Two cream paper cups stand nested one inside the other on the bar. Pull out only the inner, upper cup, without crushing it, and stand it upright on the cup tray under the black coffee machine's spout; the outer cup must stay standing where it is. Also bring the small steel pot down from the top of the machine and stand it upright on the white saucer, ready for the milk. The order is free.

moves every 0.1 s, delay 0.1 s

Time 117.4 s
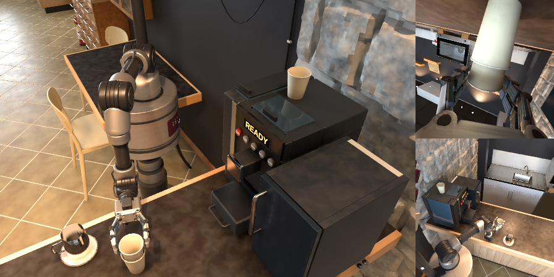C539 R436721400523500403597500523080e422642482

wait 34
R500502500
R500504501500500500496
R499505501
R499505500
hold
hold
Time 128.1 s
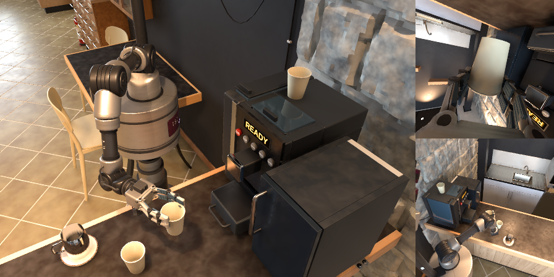C539 R469703416584500446554500584065e417629485

R515500510500487500500
R515501510500487500500
R515501510500487500500
R515500511500487500500
R515500511499487500500
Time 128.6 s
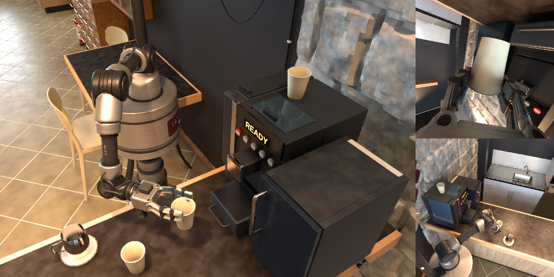C539 R476704421594500467533500594065e419633484

R514501512500487500500
R514501511500487500500
R514500511500487500500
R515501512500487500500
R515501512500487500500
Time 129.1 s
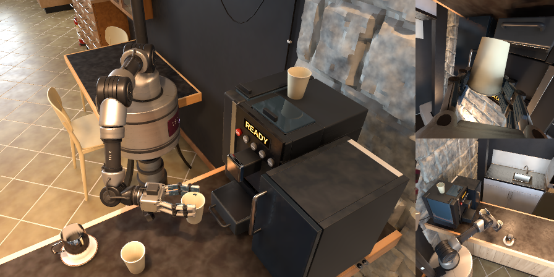C539 R484704427599500490510500599065e421638483

R514502512500487500500
R512501512500488500500
R511501512500489500500
R511501512500489500500
R511501511500489500500
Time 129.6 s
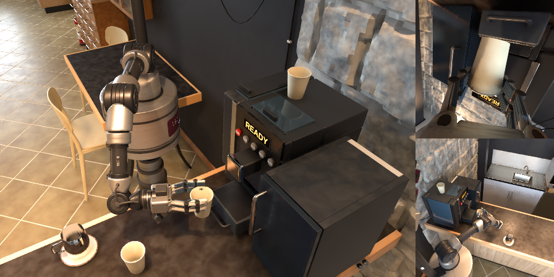C539 R490704433599500511489500599065e426644482

R511502510500491500500
R509501509500492500500
R507501509500493500500
R505500507500494499500
R504501505500495499500
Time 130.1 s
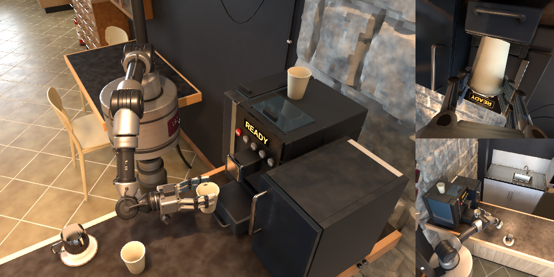C539 R495705438596500526474500596065e430650482

R504501504500496500500
R503501503
R502500502500499500500
R500500501
hold
